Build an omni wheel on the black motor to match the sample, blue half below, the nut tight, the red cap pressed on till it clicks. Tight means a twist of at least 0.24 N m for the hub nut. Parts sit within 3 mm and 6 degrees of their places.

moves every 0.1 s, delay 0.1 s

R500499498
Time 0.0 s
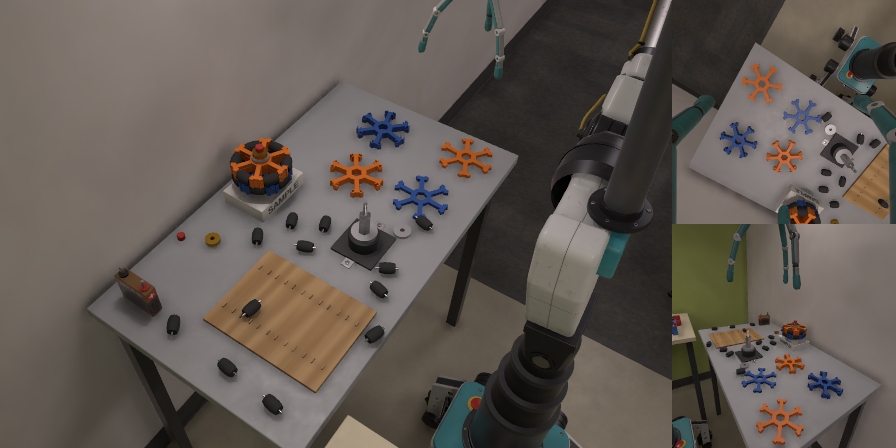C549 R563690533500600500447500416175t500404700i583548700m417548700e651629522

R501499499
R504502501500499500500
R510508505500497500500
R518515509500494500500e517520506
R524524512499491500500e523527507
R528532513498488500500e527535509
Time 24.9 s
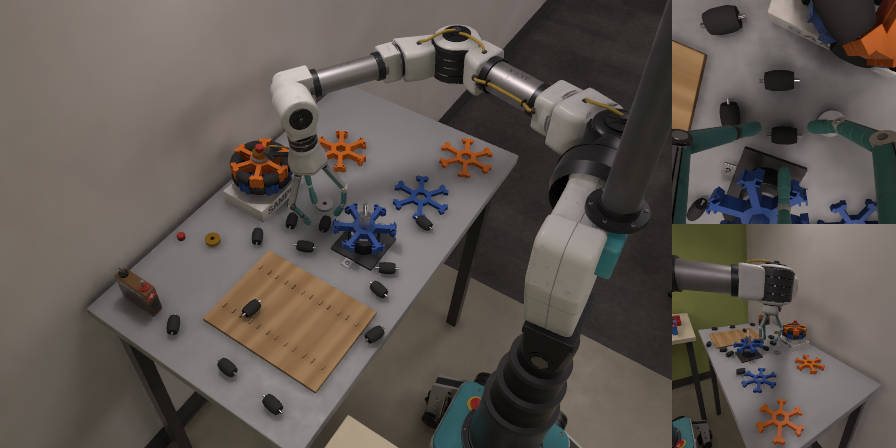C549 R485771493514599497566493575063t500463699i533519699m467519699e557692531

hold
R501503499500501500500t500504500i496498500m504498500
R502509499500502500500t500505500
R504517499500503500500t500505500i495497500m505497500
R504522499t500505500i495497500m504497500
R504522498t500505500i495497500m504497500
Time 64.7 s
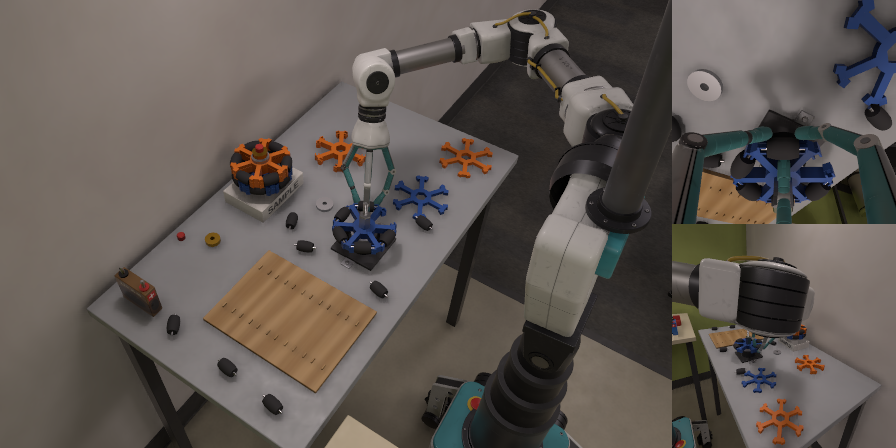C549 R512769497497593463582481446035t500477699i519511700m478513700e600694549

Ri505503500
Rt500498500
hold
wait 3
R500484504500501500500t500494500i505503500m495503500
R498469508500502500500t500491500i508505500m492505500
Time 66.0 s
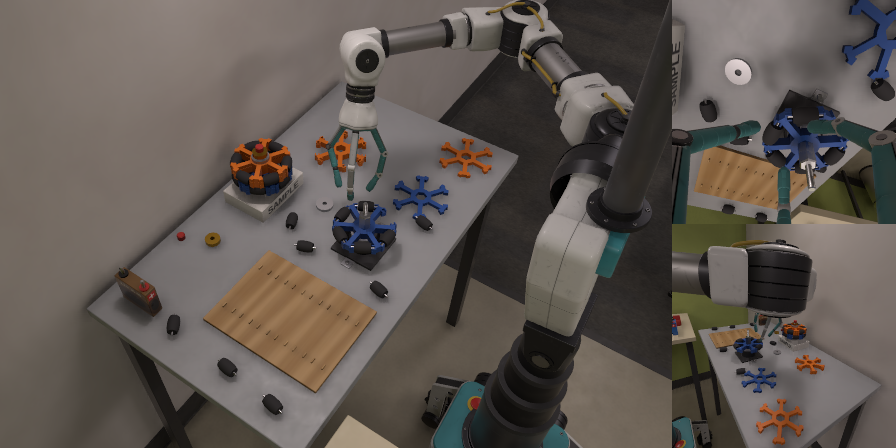C549 R502754494494593464577482439064t500462699i533519700m467519699e593688548

R439506448503511500500
R440509446502511500500
R443510445502511501500
R446510441502511501500
R450510438502512500500
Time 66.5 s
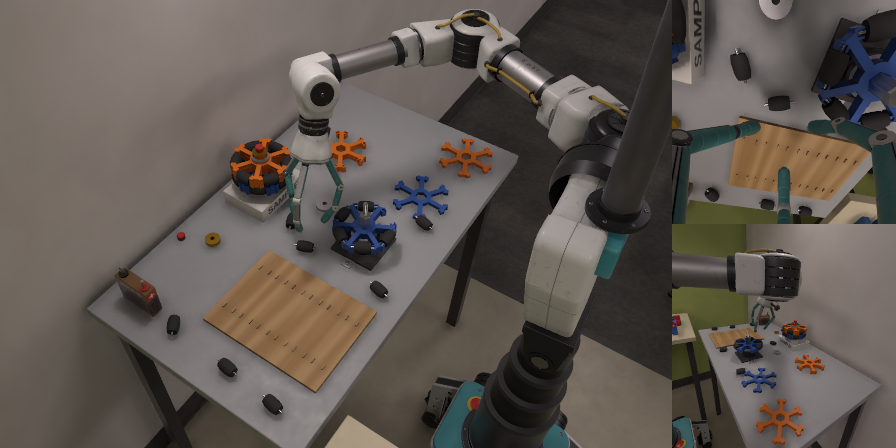C549 R476758473490595469566483427064t500462699i533519700m467519699e566687537

R455510434502512500500e447498457
R461511430502512500500
R466510427503511500500
R471510425502511500500
R474510423502511500500
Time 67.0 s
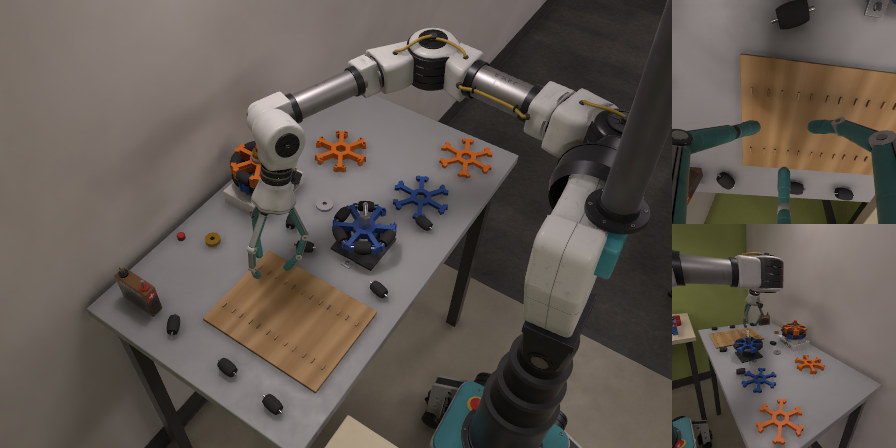C549 R459763446487596474553484417064t500462699i533519700m467519699e543687518

R475510423502511500500
R476511423502511500500
R476512425502511500500
R479515433502510500500
R482516444501508500500
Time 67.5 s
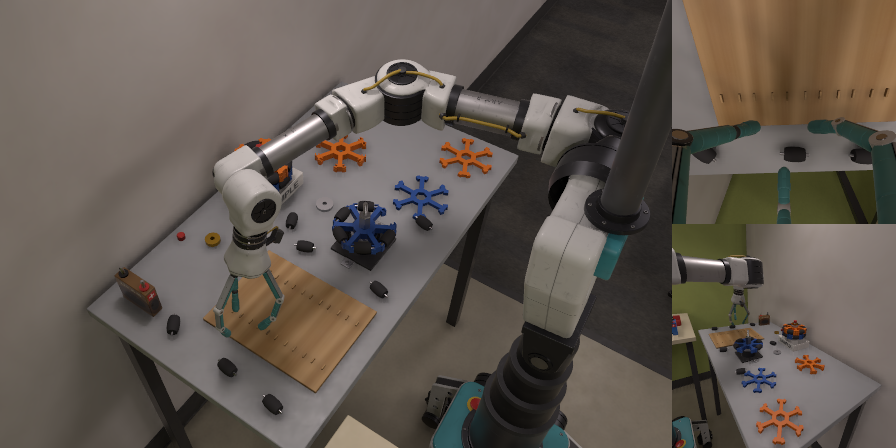C549 R448768415484596479539486409064t500462699i533519700m467519699e526687492

R489512464
hold
R499501495500501501500
hold
hold
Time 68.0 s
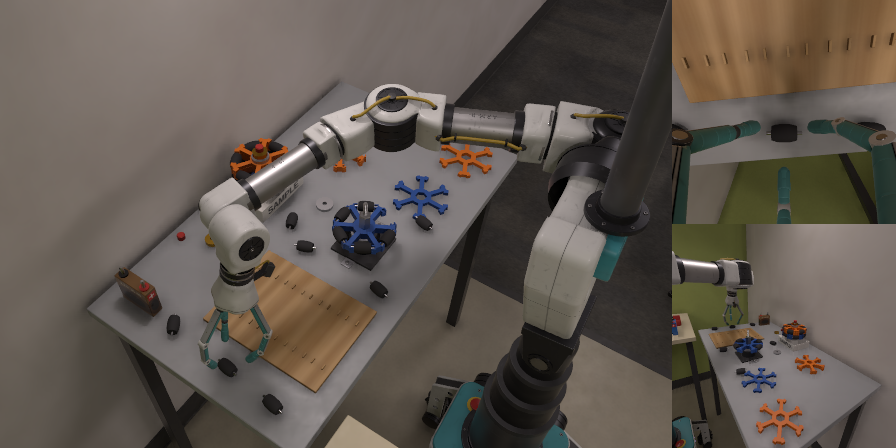C549 R444772403483597481534487407064t500462699i533519700m467519699e521690477

hold
R500506499t500505500i496497500m504498500
R500513498
R499521497i496497500m504498500
R498522496t500504500i495498500m504498500
R498520495t500504500i495498500m504498500
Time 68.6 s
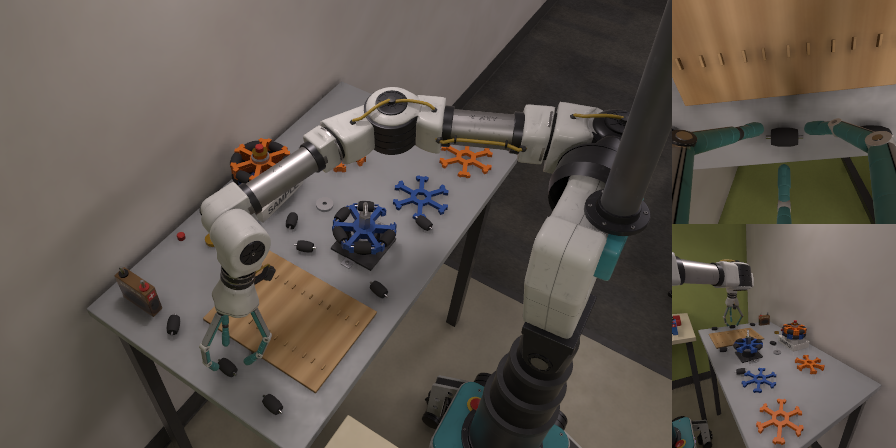C549 R444775403483597480534487407055t500467699i529516700m470517699e521692477

R498514496t500504500i495498500m504497500
R499508497t500504500i496497500m504497500
Rt500504500i496497500m504497500
Rt500504500i496497500m504498500
Rt500504500i496497500m504498500
